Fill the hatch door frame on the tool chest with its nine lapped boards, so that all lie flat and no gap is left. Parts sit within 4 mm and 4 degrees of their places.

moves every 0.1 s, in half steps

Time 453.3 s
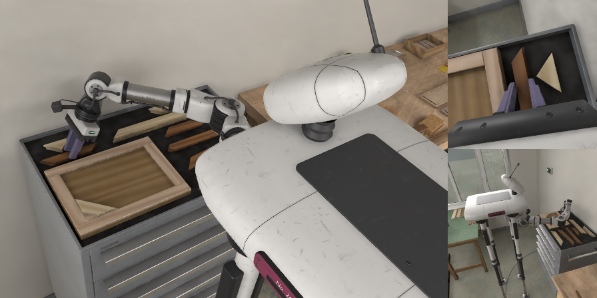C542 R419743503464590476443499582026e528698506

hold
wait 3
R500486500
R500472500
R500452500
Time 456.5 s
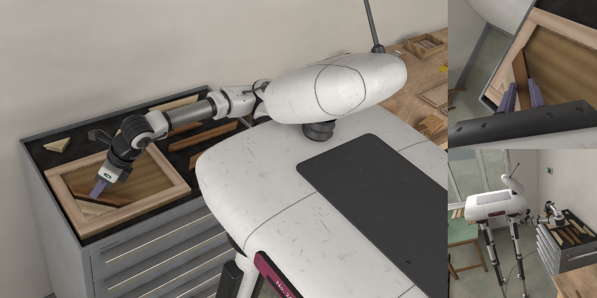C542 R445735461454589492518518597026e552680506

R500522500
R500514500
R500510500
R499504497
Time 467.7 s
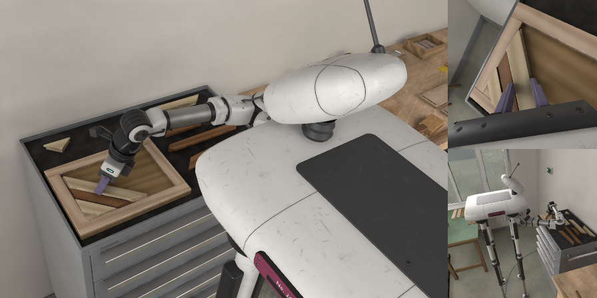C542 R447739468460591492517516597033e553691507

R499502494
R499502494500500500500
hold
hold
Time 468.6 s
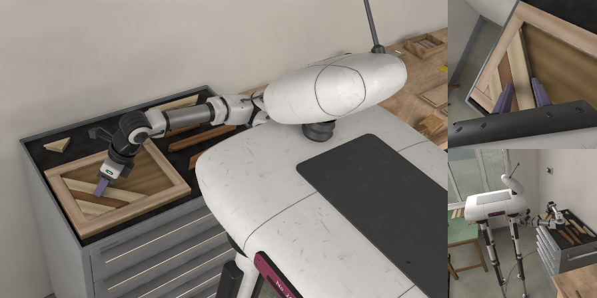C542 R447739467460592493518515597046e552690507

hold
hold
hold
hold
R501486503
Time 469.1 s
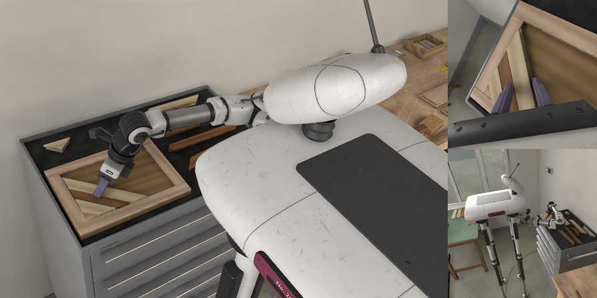C542 R447739467460591493518516597041e552691507

R505472506500498500500
R527460528501492498500e538496497
R553456554503486499496
R576460579504480498500
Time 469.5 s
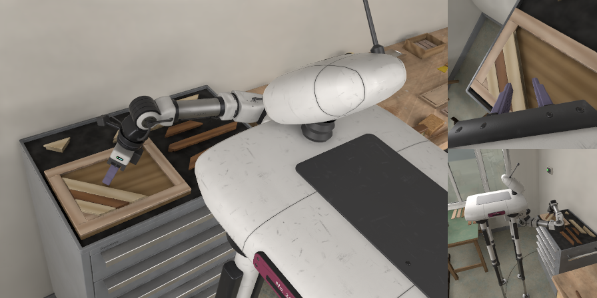C542 R454731475461592491511514598041e559690507

R588468590506472499500
R594478596506466499506
R594486599508464498500
R594492599508462498500
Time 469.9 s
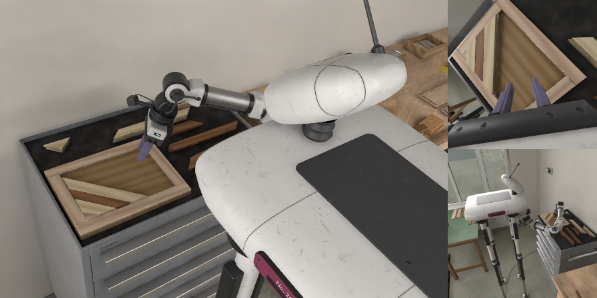C542 R473727494464592487488509599037e579694501

R594494599508462498500
R594498599507462500500
R594500599507462500500
R596502600507462500500
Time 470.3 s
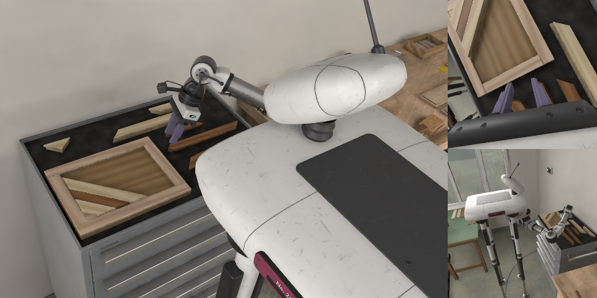C542 R493726514467593482462504593037e591699495

R594504599507464500500
R589508593506470502500
R579510583506478502500
R564508566504486501500
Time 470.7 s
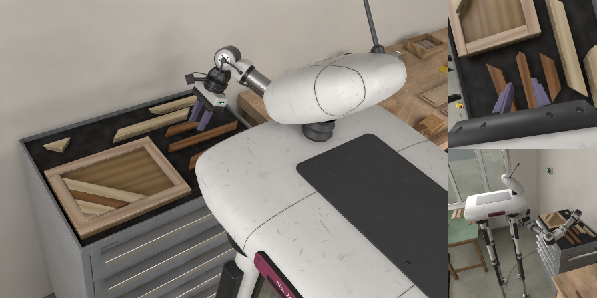C542 R509727530469593480446501584037e596701492

R545506548503492499500
R523504526
hold
hold
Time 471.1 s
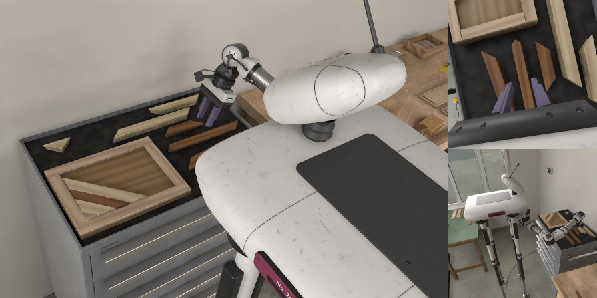C542 R515728536470593480443500582037e597701492

hold
hold
R504524505
R509546508503500499500
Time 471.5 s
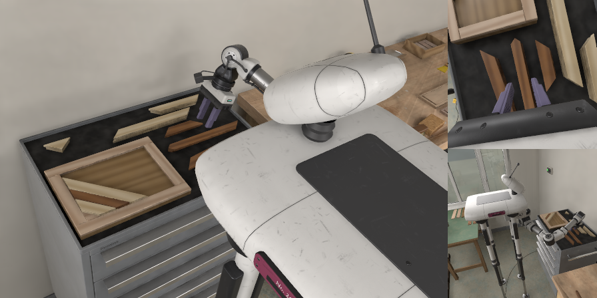C542 R515731537470593480443500582037e597702492

R510558507
R507550505
R503542502
R500532500
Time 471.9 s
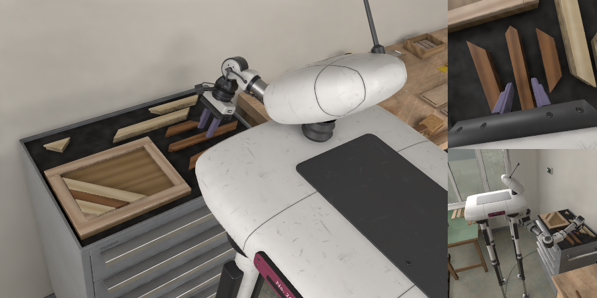C542 R517740537470594481443499582037e598707490

R500522500
R500514500
hold
hold
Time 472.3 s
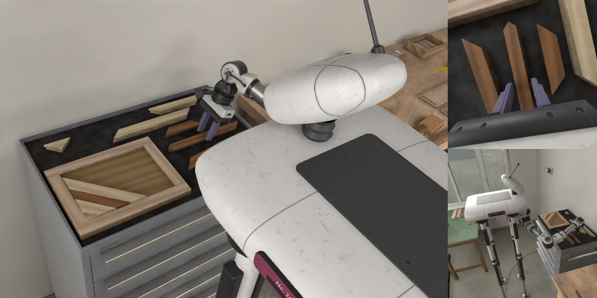C542 R517743537470594481443499582037e598709490

R500500500
R500500500500500500463
R500502500
hold
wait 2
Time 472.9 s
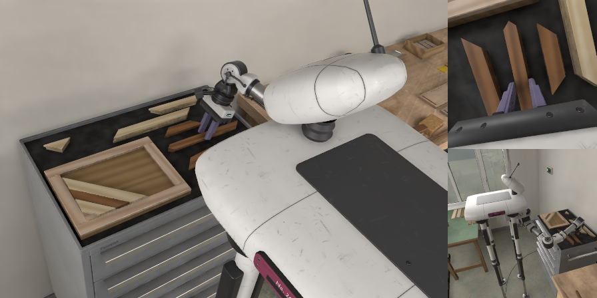C542 R517744537470594481443499582027e598709490

hold
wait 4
R500486500
R500470500
R500452500
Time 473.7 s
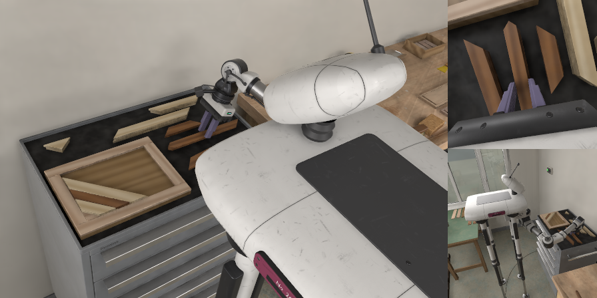C542 R517742537470594481443499582026e598707490

R501446498
R500462500
hold
hold
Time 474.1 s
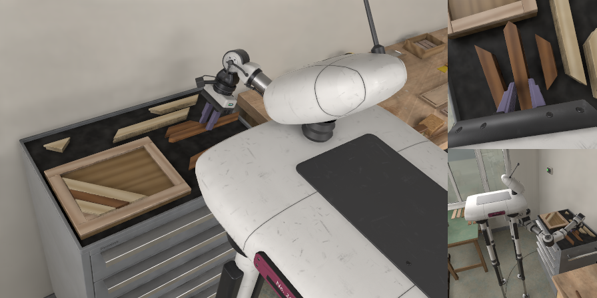C542 R517734537470594481443499582026e598703491

R500500500
hold
R495496494
R484494484498504499500
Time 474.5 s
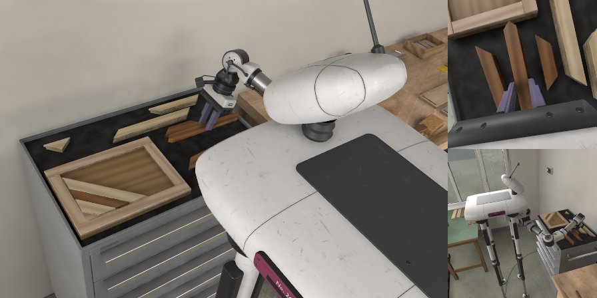C542 R516733537470594481444499583026e598703491

R468490468498508499500
R451486452497512498500e491502506
R434484437496518499500
R420484426494526498500
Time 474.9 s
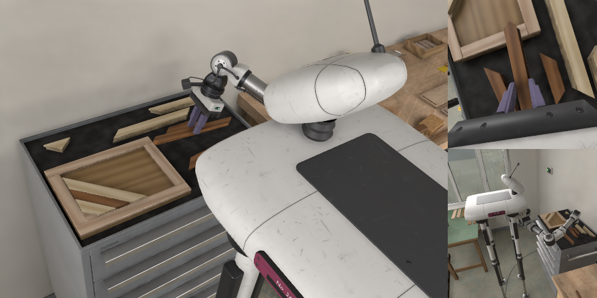C542 R505731527470594482453502588026e596703492

R411486417492530497500
R409486413492534497500
R410488416491536499500
R411492417489536498500
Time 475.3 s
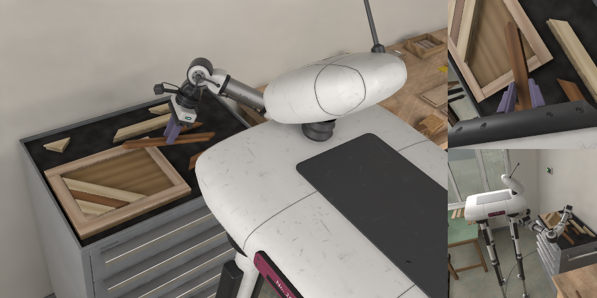C542 R489728512468593484472507596026e590699496

R411496417489536498500
R410498416491536499500
R411500414492536502500
R413504415492534502500
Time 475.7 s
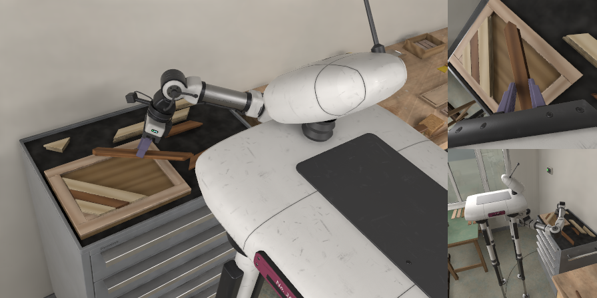C542 R468728493465593487500514599026e578694502

R417510419492530502500
R422516427493524503500e420492520
R435520439494516501500
R452522453497510501500
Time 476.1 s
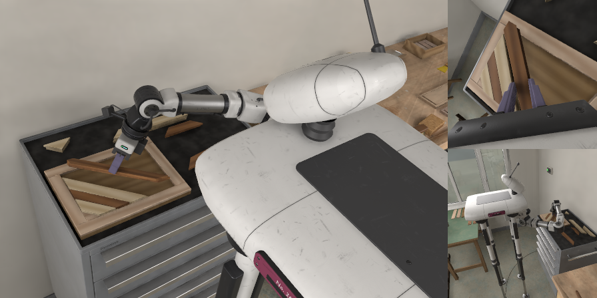C542 R453731479463592488515518597026e563691506

R472516471
R487508486
hold
hold
hold
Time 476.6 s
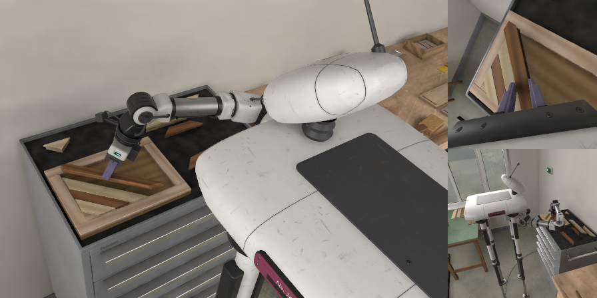C542 R451733476462592489516518597026e558691507

R502510501502500501500
R502522501
R502526501502500501500
R501522503
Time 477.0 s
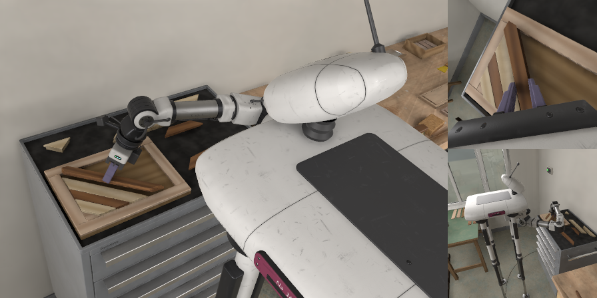C542 R451736476462592490516518597026e559693507

R500516500
R498510499
R495504497500502500500
R492500494500504500500
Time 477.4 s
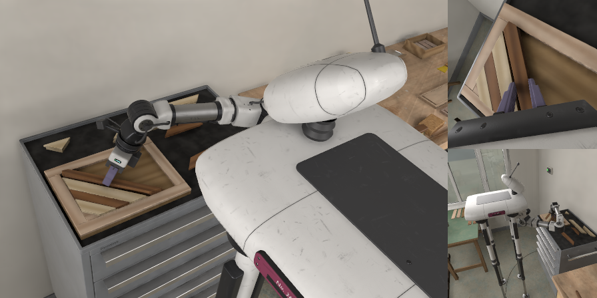C542 R451739476462592490516517597026e559694507

R491500492
R495500494
R498500496
hold
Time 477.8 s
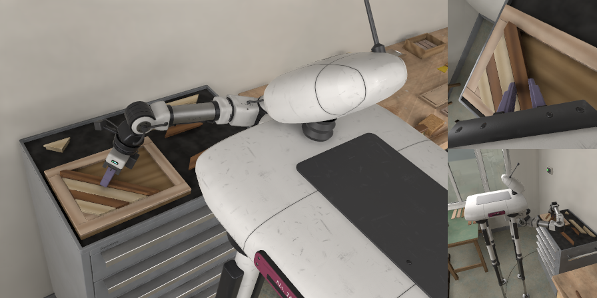C542 R449739475462592491518517597026e557693507

R498500499500500500500
hold
hold
R498500499500500500515
R500500500500500500508
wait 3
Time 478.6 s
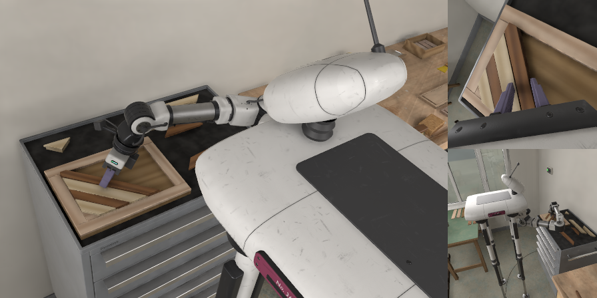C542 R449739475462592491518517597034e557693507

hold
hold
R501488503
R503474507500504500500
R510460528502518501500
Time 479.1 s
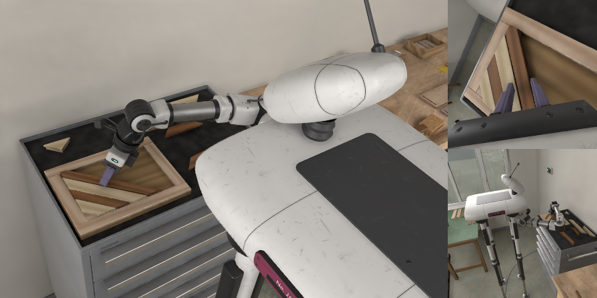C542 R450737476462592491519517597034e557692507

R516456550502536501508
R523460572504554501500
R529470581506568499500
R528480583507574497500
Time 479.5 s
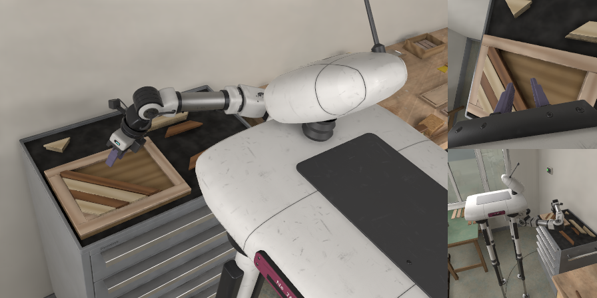C542 R453729486461592504544515588034e564684505

R528486580507578497500
R526490579507580497500
R525492576507582497500
R525494573505582496500
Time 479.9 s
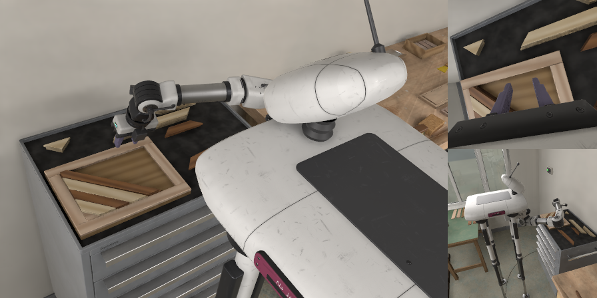C542 R460726504473592529588511546042e563674503

R525496573506582495500e465470498
R525498573505582493500
R525498573503580495500
R525498576502580494500
